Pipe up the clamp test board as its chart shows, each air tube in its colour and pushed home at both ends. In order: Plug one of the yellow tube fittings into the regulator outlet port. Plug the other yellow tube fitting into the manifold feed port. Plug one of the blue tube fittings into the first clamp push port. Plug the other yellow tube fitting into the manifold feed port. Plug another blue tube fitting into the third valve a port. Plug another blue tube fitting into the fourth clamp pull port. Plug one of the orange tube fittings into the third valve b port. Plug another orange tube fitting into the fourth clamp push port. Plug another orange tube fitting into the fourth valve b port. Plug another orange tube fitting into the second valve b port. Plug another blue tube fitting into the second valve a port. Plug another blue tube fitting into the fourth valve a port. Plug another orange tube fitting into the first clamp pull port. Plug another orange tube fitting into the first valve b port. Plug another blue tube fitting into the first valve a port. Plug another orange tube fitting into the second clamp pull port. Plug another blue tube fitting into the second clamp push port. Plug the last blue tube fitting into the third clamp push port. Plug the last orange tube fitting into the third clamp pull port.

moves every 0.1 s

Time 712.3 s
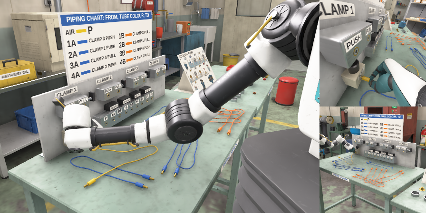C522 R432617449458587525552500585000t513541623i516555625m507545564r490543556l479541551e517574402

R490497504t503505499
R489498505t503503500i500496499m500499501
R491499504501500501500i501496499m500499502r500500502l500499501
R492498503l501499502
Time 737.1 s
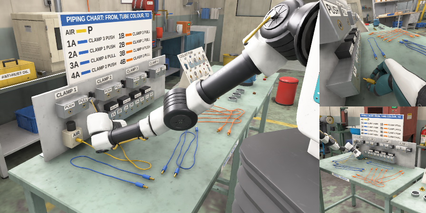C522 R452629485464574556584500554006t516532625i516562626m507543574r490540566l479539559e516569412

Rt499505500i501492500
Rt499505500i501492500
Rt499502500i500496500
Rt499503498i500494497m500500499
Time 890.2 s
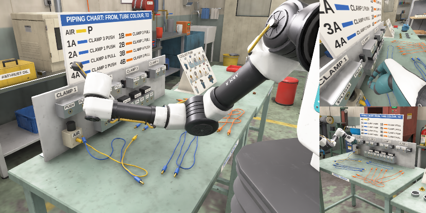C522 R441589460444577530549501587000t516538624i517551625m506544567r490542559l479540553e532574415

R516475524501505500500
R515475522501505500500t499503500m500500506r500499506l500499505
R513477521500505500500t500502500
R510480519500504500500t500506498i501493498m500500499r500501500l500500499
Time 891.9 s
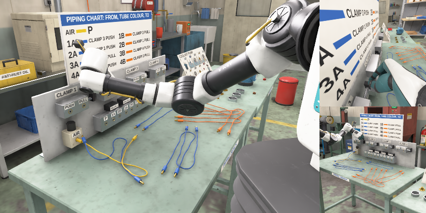C522 R438577481447577537558501582000t515540624i517550625m506545563r490542557l478542551e524563422

R504497497t501509497i502491497m500501500r499501500
R508495494t500500499i500501500m500499504r500499502l501499503
R515495491t500490500i498515501m500499506r500499507l501497505
R521496488t500487500i498517501m500498508r500499505l500498504
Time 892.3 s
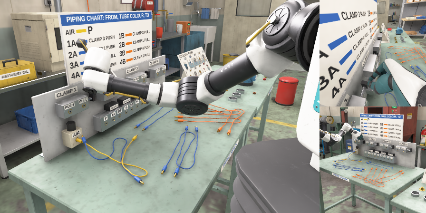C522 R442576479447577537558501582000t515536624i516556626m506544568r490541561l479540555e527563424

R520502485500501499500i498517500m500499507l500499503
R512509482500504499500i499507499m500500505r500500502
R503519477499508499500l500500502
R495528471499511499500t500499500r500500502
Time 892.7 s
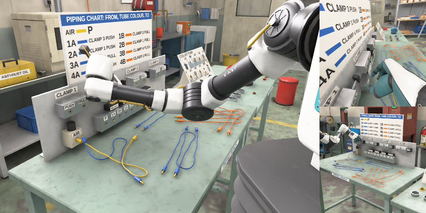C522 R446582471451577540564501577013t515527624i515567625m506543574r490541564l478539557e530567423

R489534468499513499500r500500502l500500502
R485535468500514499500r500500502
R484534469500513500500
R485533468501513500500l500500501
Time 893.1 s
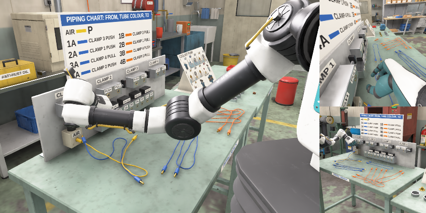C522 R440597459460578548577501563014t515527624i515567625m506544574r490541566l478539559e518571403

R487529470501511499500
R487526473500509500500
R489521478500507501500
R491516483500505501500
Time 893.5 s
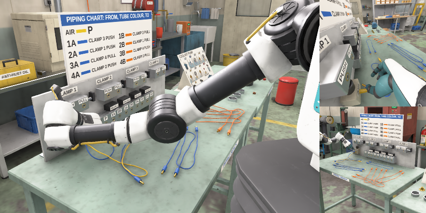C522 R435607449467578553585500553014t515527624i515567625m506544574r490541566l478539559e507566390

R495510489500503501500
hold
R501499498
hold
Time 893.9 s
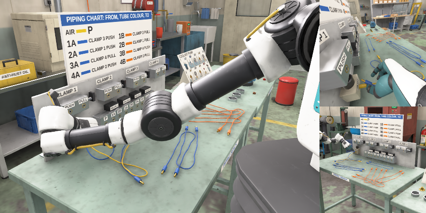C522 R434610447467577554586500552014t515527624i515567625m506544574r490541566l478539559e503562387

hold
R500503501502495501500
R499508503503491502500
R500510504502493502500
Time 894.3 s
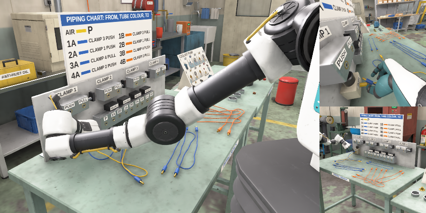C522 R433612448462576553581500558014t515527624i515567625m506544574r490541566l478539559e506565387

R500506503
R501505501
R501505500
R501503500
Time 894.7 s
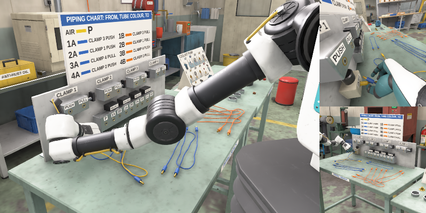C522 R432615449461575553581501559014t515527624i515567625m506544574r490541566l478539559e506565387

R501501500
hold
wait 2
Rt500505500i500495500
hold
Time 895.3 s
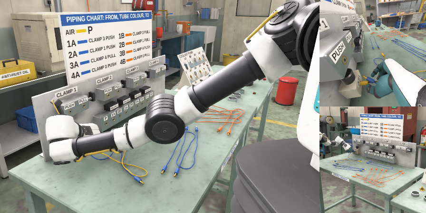C522 R432616449461575553581501559012t515527624i515566625m506544574r490541566l478539559e505565387

Ri501494500
Rt500504500i501494500
Rt500504500i501495500
Rt500504500i501494500
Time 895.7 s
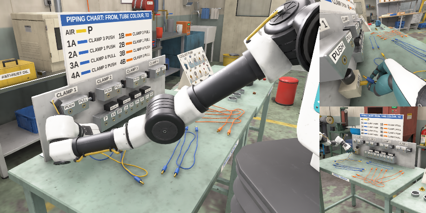C522 R432616449461575553581501559003t515533624i516559626m506544574r490541566l478539559e505565387

Rt500500499i500498500
Rt500504499i500494498
Rt501508497i501491496m500500497r500500497l501500498
Rt501512497i502489496
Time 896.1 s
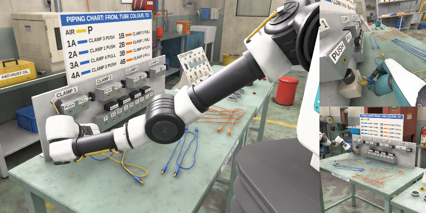C522 R432616449461575553581501559002t515533624i516557626m506544574r490541566l478539559e505565387

Rm500500497r500500497l501501497
Rm500500497r500500497
Rm500500497l500500498
Rm500500497r500500497l500500498
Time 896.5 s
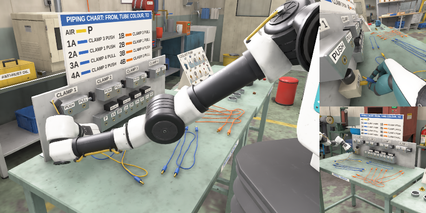C522 R432616449461575553581501559001t515535624i516557625m507544569r490541561l479540556e505565387

hold
Rm500500497r500501497l500501498
hold
Rt502510497m500500497r500501497l500501498
hold
Rm500501498r500501498l500501498
